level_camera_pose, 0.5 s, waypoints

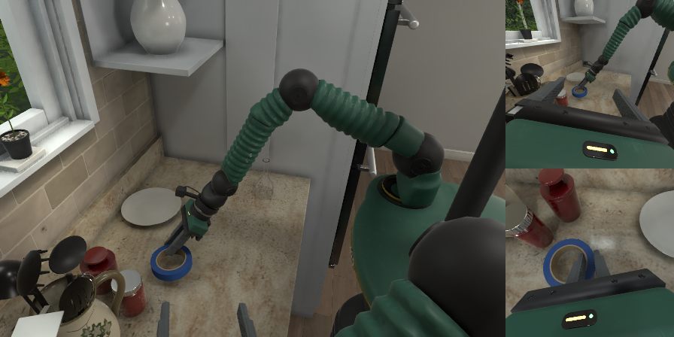R -214 756 702, -60 78 -15, -25 -1 97, 20. L -60 497 325, -20 20 96, 96 21 15, 110. Base. Camera 805, 2 56 83, 100 -3 0
R446689425440578485475499597020 L485624331480520596596521515110 B500500500

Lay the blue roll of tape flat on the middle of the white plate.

R429685473440578518528500596000 L485624331480521596596522515110
